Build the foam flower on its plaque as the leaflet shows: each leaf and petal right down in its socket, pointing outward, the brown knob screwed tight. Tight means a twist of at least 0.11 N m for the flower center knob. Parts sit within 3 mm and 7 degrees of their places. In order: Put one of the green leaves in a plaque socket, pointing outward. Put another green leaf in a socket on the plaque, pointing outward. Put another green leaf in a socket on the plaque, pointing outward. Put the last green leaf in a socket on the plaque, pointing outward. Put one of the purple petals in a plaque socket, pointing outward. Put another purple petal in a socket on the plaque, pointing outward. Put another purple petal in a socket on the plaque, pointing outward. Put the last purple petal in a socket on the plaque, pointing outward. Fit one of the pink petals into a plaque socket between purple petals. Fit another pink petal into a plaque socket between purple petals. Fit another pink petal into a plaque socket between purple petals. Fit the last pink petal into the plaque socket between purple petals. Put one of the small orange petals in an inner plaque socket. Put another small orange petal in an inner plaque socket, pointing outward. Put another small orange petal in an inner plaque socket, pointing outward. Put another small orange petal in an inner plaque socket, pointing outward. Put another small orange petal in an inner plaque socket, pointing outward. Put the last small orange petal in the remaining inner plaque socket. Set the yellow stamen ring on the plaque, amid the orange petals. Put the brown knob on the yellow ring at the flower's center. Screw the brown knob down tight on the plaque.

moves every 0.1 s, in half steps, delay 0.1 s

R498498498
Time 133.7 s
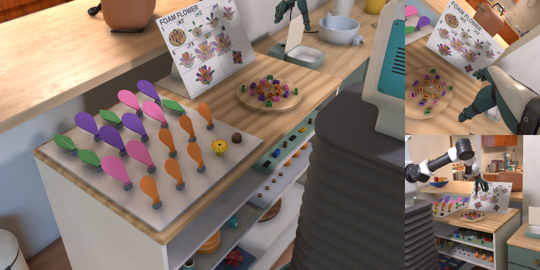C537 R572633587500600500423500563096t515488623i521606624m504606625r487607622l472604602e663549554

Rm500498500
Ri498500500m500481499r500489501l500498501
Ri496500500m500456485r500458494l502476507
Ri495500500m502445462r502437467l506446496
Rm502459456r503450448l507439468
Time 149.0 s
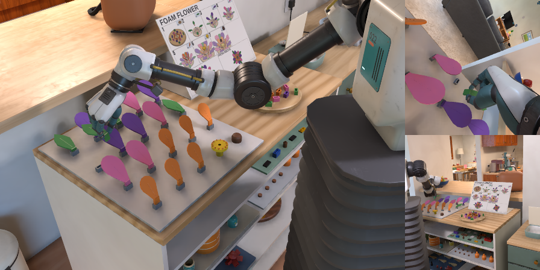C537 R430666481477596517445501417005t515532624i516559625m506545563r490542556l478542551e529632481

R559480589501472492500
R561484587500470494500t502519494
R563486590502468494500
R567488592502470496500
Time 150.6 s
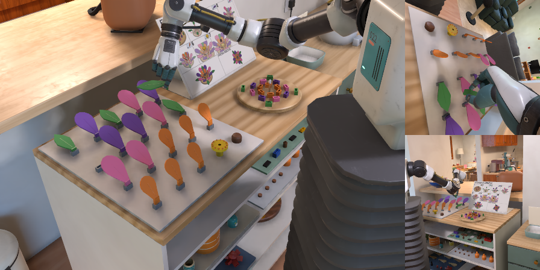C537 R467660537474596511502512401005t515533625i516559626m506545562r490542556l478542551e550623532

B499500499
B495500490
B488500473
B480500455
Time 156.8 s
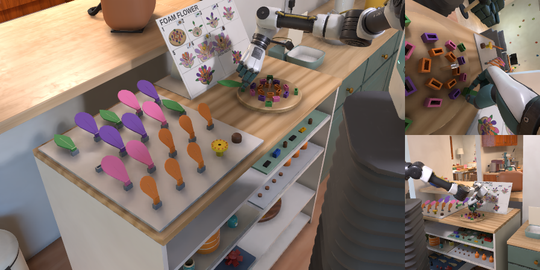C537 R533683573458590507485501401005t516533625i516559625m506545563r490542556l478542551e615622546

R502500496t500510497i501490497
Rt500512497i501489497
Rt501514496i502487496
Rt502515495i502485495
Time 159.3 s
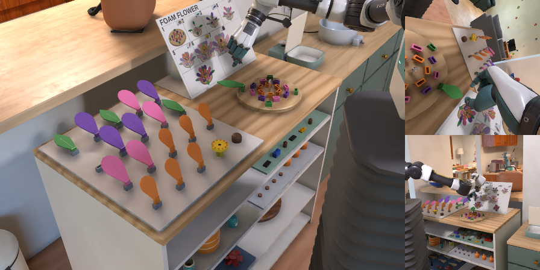C537 R523660575462591516465502406016t515525624i515569626m507543574r490540566l479539559e615614551

R433496504500526494500
R456496502502518496500
R480496498502508498500
R496496498
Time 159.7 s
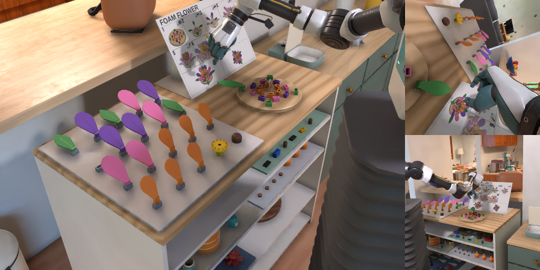C537 R510660577468592522450503414016t515525624i515569626m507543574r490540566l479539559e599622544

hold
hold
B503501504
B511504515
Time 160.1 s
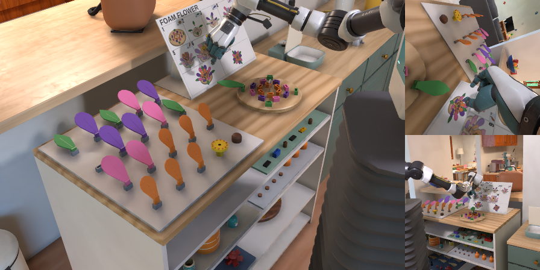C537 R508660577469592523448504415016t515525624i515569626m507543574r490540566l479539559e598622543

B521509530
B530514544
B537517553
B539518555
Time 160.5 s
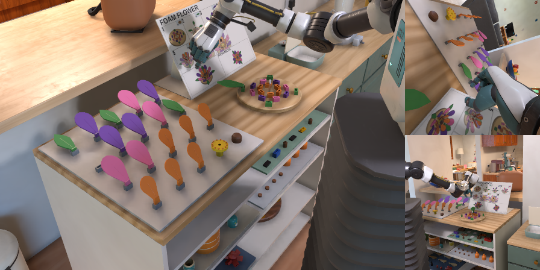C537 R489660566466592520455503411016t515525624i515569626m507543574r490540566l479539559e580622539

B537517552
B530514543
B520509530
B509504515
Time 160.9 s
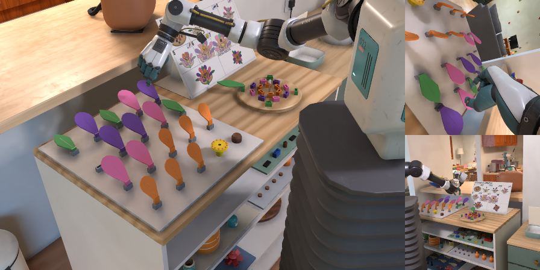C537 R455660542465592516468504405016t515525624i515569626m507543574r490540566l479539559e549622528

hold
hold
hold
hold
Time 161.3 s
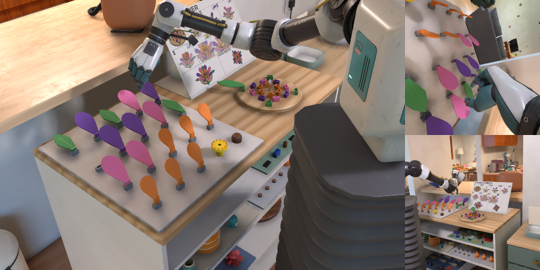C537 R449660536463592514472504404016t515525624i515569626m507543574r490540566l479539559e545622526

hold
hold
hold
hold
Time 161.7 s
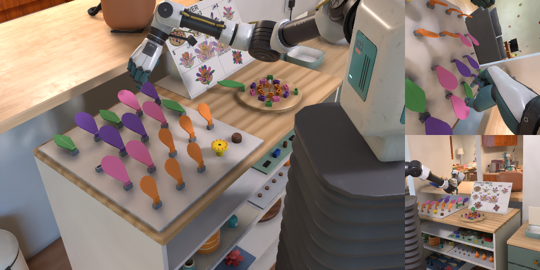C537 R448660535464592514472504404016t515525624i515569626m507543574r490540566l479539559e544622525

R487492489500508500500
R466488475498518500500
R449488462496528500500
R441490457496532498500
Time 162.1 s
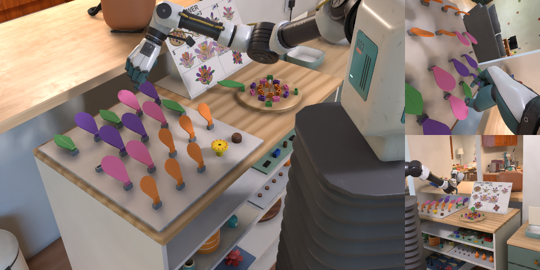C537 R445659533465592516467503406016t515525624i515569626m507543574r490540566l479539559e541623523

R436504455494536498500
R434520452494538498500
R445544461496532500500
R462558473498522500500
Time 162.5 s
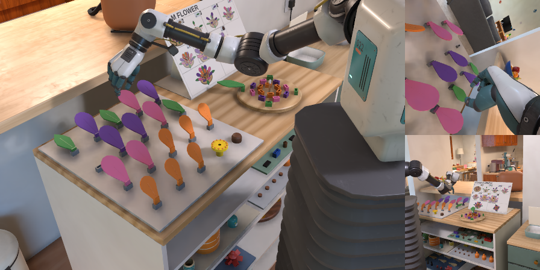C537 R433661525471594520445500416016t515525624i515569626m507543574r490540566l479539559e532626511

R483564487
R495558494
R502544498
R504532498
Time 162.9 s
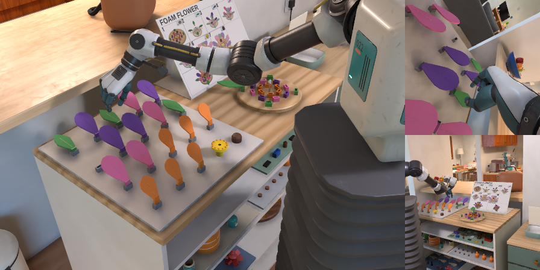C537 R427673522473594521437500422016t515525624i515569626m507543574r490540566l479539559e527628503

R504516498
hold
hold
hold
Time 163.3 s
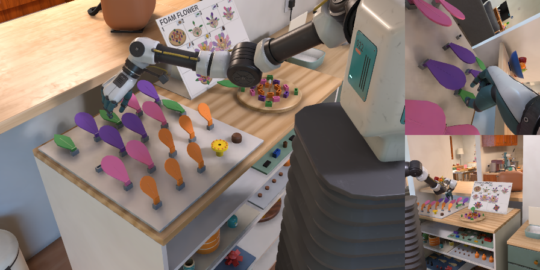C537 R427678522473594521438500422016t515525624i515569626m507543574r490540566l479539559e527628502

hold
R504506498500502500500
R504516496500504500500
R504524496
R502526498
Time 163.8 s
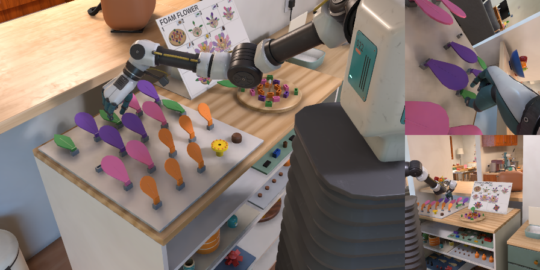C537 R427680522473594522436500423016t515525624i515569626m507543574r490540566l479539559e527629502

R502524498
R502518498
R502508498
R504502498
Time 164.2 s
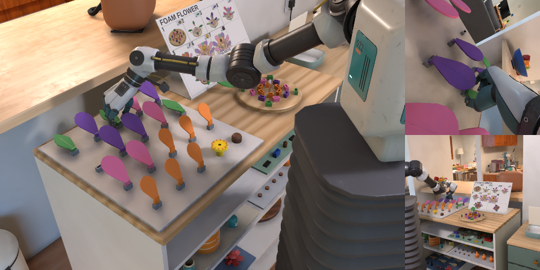C537 R427685522474594522436500423016t515525624i515569626m507543574r490540566l479539559e526629501

hold
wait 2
Rt500505500i500494500
hold
Rt500505500i500494500
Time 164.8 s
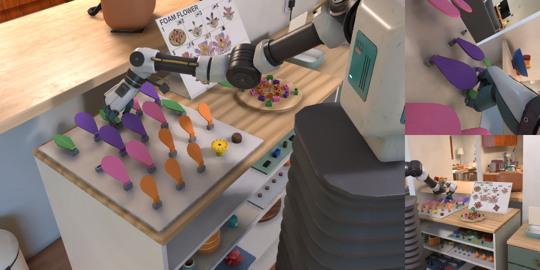C537 R428686522473594522436500423016t515525624i515568626m507543574r490540566l479539559e526629501

Rt500504500i500494500
Rt500499500i501494500
Rt500503499i500496499
Rt501511497i502490496m500500498r500501498l500501499
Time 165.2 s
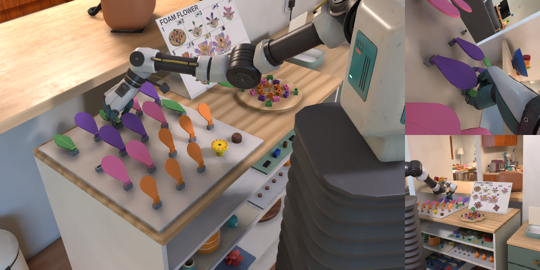C537 R428686522473594522436500423008t515530625i515561626m507543574r490540566l479539559e526629501

Rt502518495i503485494m500500497r500500497l501500497
Rt502519494i503483493m500500497r500500497l501500497
Rt501516495i502486495m500500497r500500497l501500497
Rt500510497i501491497m500500497r500500497l500500497
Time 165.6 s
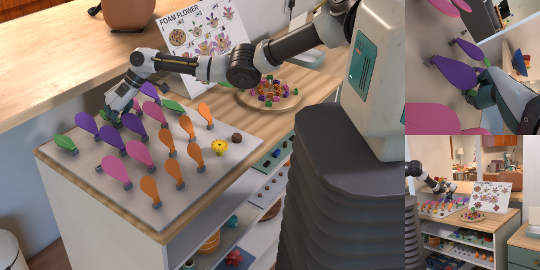C537 R428686522473594522436500423005t516532624i516559625m507544572r490540563l479539557e526629501

Rt500508498i501493498m500500497r500500497
Rm500500497r500500497l500500498
Rm500500497r500501497l500501498
R502492496m500500497
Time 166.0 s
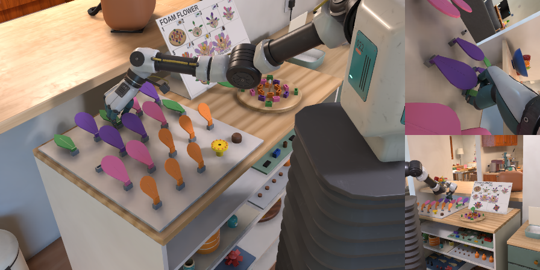C537 R428686522473594522436500423006t515532624i516560625m507544568r490540559l479539554e526629501

R502490496
R502486496m500500497r499501499l500501499
R502482498
R502476498
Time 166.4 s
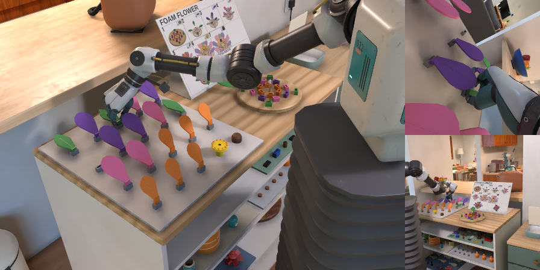C537 R428685522473594522436500423006t515531624i516560625m507544565r490541557l479540552e527629501

R502474498t501508498m500501499r500501499l500501499
R502474496
R502472496
R504464498
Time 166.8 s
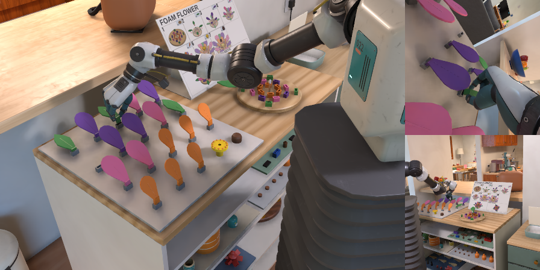C537 R427681522473594522436500423006t515532624i516560625m507545563r490542556l478542551e527629502

R504456498500500498500
R508446495498502496500
R513436489499504494500
R522434478495508486500
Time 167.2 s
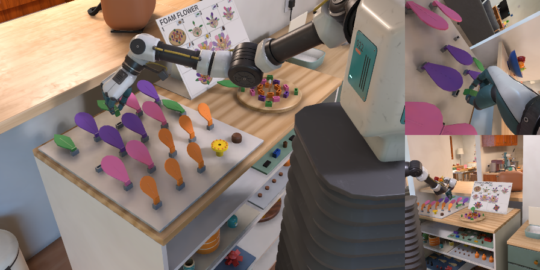C537 R428675521474594522436500423006t515532624i516560625m507545563r490542556l478542551e528629503

R529438468492514479500
R531452462488518475500t501509497i501491497r500501500
R531468460488520475500t502511497i502489497
R529478460490518477500t502513496i502488496
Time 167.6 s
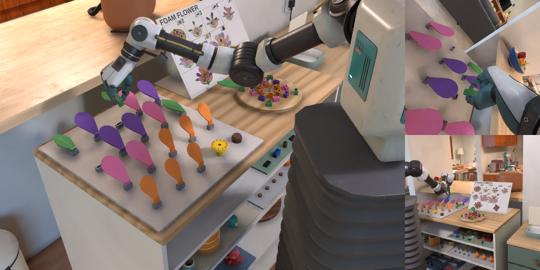C537 R433663516488598518430505429006t515532624i516560625m507545563r490542556l478542551e528629504

R527484464494516479500t501511497i501489497
R525490470495512484500t501512497i501488496
R522492474495510488500t501508498i501492497
R515492485497506492500
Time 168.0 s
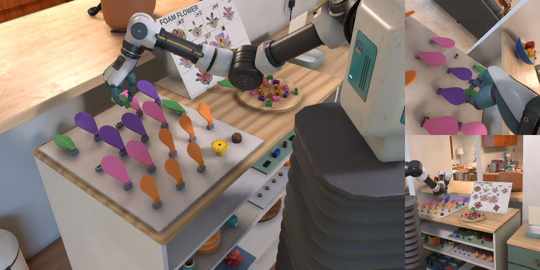C537 R439660509504599513423512437005t515532624i516560626m507545563r490543556l478542551e528630501

hold
R502496498i501492498
hold
hold
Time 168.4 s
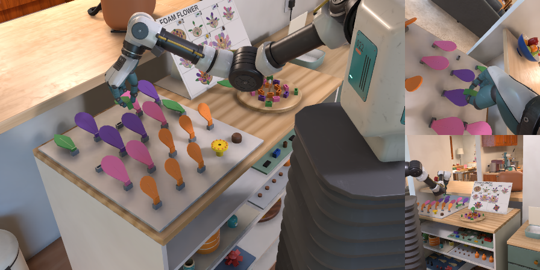C537 R441659507508599512422514439006t516532624i516560625m507545563r490543556l478542551e528631500

hold
hold
B500501494
B499503484
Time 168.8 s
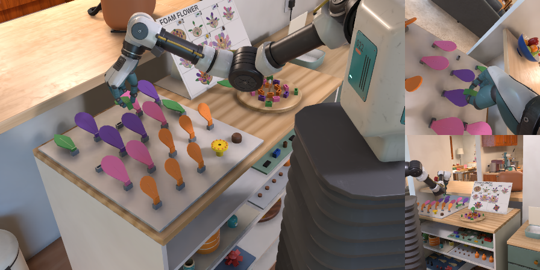C537 R441659507508599512422513439006t516532624i516560626m507545563r490543556l478542551e528631500

B497505472
B496506461
B496508450
B495510441
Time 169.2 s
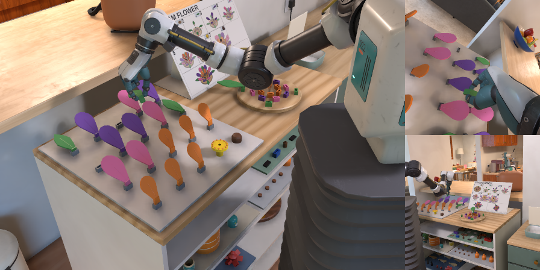C537 R451659519509599511417513446006t516532624i516560626m507545563r490543556l478542551e535631503

B495511434
B495511428
B494512423
B493513422
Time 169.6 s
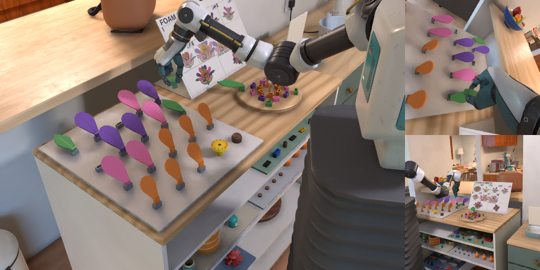C537 R472659538511599509409513462006t516532624i516560626m507545563r490543556l478542551e554631508

B494513421
B494513422
B494512425
B494511431
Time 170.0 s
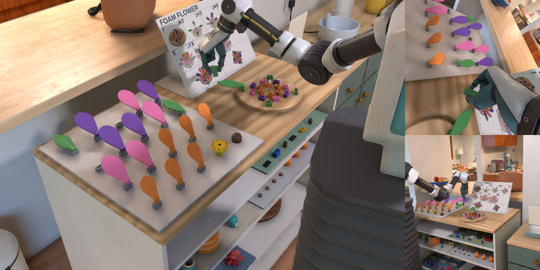C537 R510659558513599506402513487006t516532624i516560626m507545563r490543556l478542551e578631508

B495510439
B496509446
B496507456
B497505467
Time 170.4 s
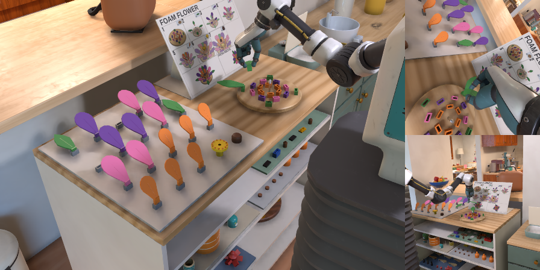C537 R538659566513599504401513505006t516532624i516560626m507545563r490543556l478542551e597631504

B498504478
B499502490
hold
hold
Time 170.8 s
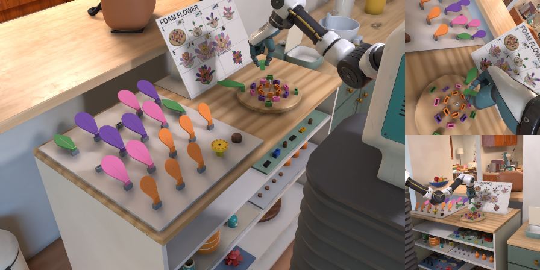C537 R546659567514599503401513510006t516532624i516560626m507545563r490543556l478542551e604631502

hold
hold
hold
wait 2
R507492513504500500500
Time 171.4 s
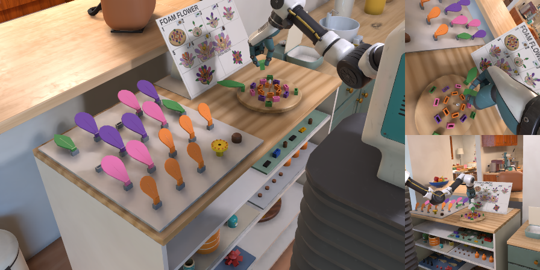C537 R546659567514599503401513510006t516532624i516560626m507545563r490543556l478542551e604631502

R515486531510500501500
R526480548514500501500
R531478557516500501500
R535484567518498501500
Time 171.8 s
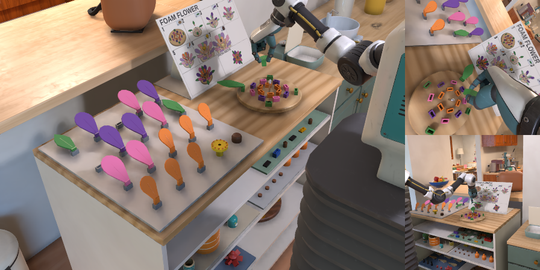C537 R548658572514599507401513510006t516532624i516560626m507545563r490543556l478542551e605629504

R536494575520498502500t500507498
R534520569518500501500t500508498i502491497
R529544557516500501500t500510497i502489496
R519564536t501512496i502487495
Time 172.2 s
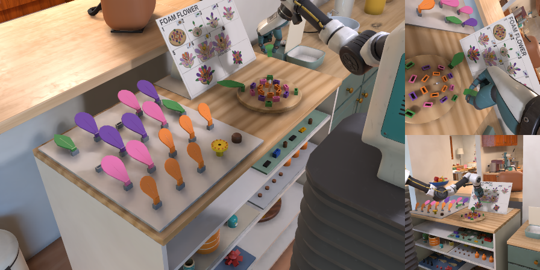C537 R555658589512597520401510511006t515532624i516560626m507545563r490543556l478542551e606623508

R509568517506500500500t501514496i502486495
R500562502t502516495i502485495
R498552498t502518494i503483494
R498536496t502515495i502486495
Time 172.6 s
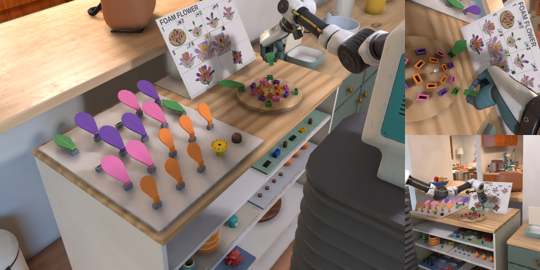C537 R558670594512596524401509512005t515532624i516559625m507545563r490543556l478542551e604623508

R500524494t501509497i501491497r500501499
Rt501507498i501493498
hold
R500496496
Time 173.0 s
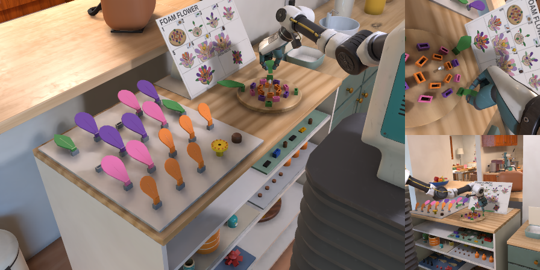C537 R558677594512596524401509512005t515532624i516559625m507545563r490544556l478542551e603623507

hold
hold
hold
R502500496506502502500
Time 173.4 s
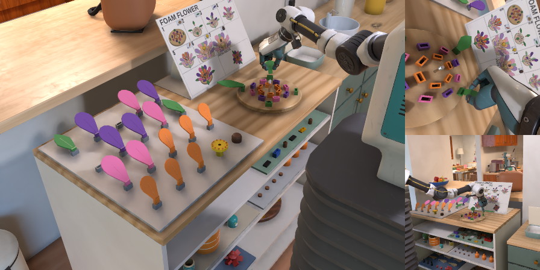C537 R558678594512596524401509512005t515532624i516559626m507545563r490544556l478542551e603623507

R502504494511504507500
R505506492510504505500
R502502494
R500500498
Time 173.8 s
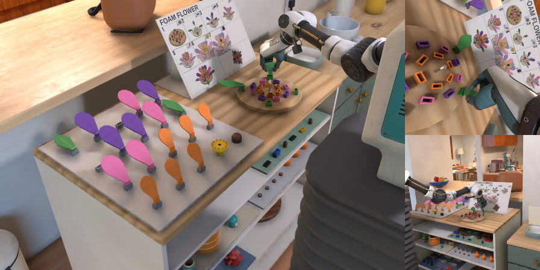C537 R558679594510595529401506514005t515532624i516559626m507545563r490544556l478542551e607628505

R500502498
R500500498506500502500
R500500494512502505500
R503502490518502505500
